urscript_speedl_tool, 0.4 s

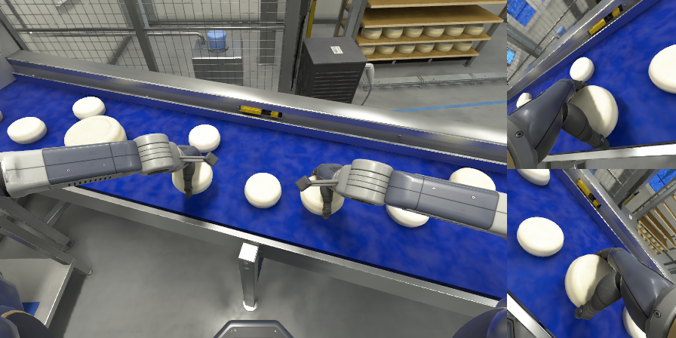R 178 553 347, 0 100 -3, -2 3 100, 96, tips 15 -14 121, 22 110 122, 4 106 125, -12 102 123, -28 102 104. L -171 559 415, -1 100 -3, -5 -3 -100, 96, tips 15 15 122, 22 -113 121, 4 -106 126, -13 -102 121, -28 -100 104. Base. Head 0 52. Camera 636, 0 79 62, 100 0 0

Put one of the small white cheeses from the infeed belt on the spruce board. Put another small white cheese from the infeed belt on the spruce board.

speedl(in_tool([0.109, -0.059, -0.061, -0.01, -0.02, -0.15]), a=5) # right
rq_move(12) # right
set_thumb([0.000, 0.000, 0.000]) # right
set_index([0.000, 0.000, 0.000]) # right
set_middle([0.000, 0.000, 0.000]) # right
set_ring([0.000, 0.000, 0.000]) # right
set_little([0.000, 0.000, 0.000]) # right
speedl(in_tool([0.085, 0.175, -0.062, -0.01, 0.01, 0.08]), a=5) # left
rq_move(4) # left
set_thumb([0.001, 0.003, 0.000]) # left
set_index([0.000, 0.000, 0.000]) # left
set_middle([0.000, 0.000, 0.000]) # left
set_ring([0.000, 0.000, 0.000]) # left
set_little([0.000, 0.000, 0.000]) # left
set_base([0.000, 0.000, 0.000])
set_head([0.00, 0.00])
